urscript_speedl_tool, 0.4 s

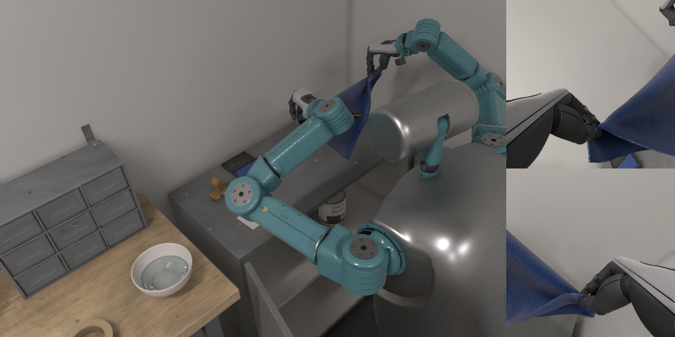R 300 652 1279, -20 95 25, -60 -32 74, 0, tips 15 37 125, 21 50 126, 3 50 125. L 50 649 1063, -26 82 52, 38 58 -72, 0, tips 15 -39 125, 22 -50 126, 4 -47 125. Camera 1735, -7 61 79, 99 12 0

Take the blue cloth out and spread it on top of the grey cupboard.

speedl(in_tool([0.000, 0.000, 0.000, 0.00, 0.00, 0.00]), a=5) # right
rq_move(255) # right
set_thumb([0.000, 0.000, 0.000]) # right
set_index([0.000, 0.000, 0.000]) # right
set_middle([0.000, 0.000, 0.000]) # right
speedl(in_tool([0.000, 0.000, 0.000, 0.00, 0.00, 0.00]), a=5) # left
rq_move(255) # left
set_thumb([0.000, 0.000, 0.000]) # left
set_index([0.000, 0.000, 0.000]) # left
set_middle([0.000, 0.000, 0.000]) # left
